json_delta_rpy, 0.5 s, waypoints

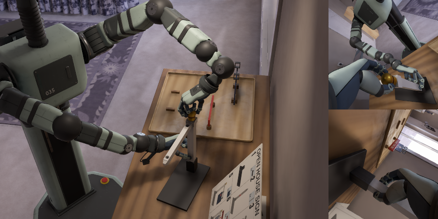R 503 278 835, 84 34 -42, -37 93 0, 19, tips 13 23 104, 20 54 106, 5 55 105, -9 36 47. L 510 277 1043, 0 -1 -100, 56 83 0, 27, tips 14 -19 104, 20 -59 105, 5 -59 105, -8 -34 50. Base. Camera 1237 -424 1918, -59 48 -65, 66 75 -5

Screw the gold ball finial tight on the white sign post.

{"right": {"position": {"x": -0.3, "y": -0.2, "z": -0.1}, "rotation": {"roll": 0.0, "pitch": 0.0, "yaw": -0.1}, "grip": 0.05, "thumb": {"thumb_x": 1.5, "thumb_y": 15.1, "thumb_z": -4.5}, "index": {"index_x": -0.6, "index_y": -9.3, "index_z": -2.9}, "middle": {"middle_x": 0.3, "middle_y": -8.0, "middle_z": -3.1}, "ring": {"ring_x": 0.0, "ring_y": 0.1, "ring_z": 0.0}}, "left": {"position": {"x": -1.6, "y": -0.7, "z": -0.1}, "rotation": {"roll": 0.4, "pitch": 0.6, "yaw": 49.4}, "grip": 0.44, "thumb": {"thumb_x": -0.4, "thumb_y": 4.2, "thumb_z": 0.2}, "index": {"index_x": 0.0, "index_y": -4.4, "index_z": 0.1}, "middle": {"middle_x": 0.0, "middle_y": -4.0, "middle_z": 0.0}, "ring": {"ring_x": 0.0, "ring_y": 0.0, "ring_z": -0.5}}, "base": {"forward": 0.0, "left": -0.1, "turn_left": 0.0}}
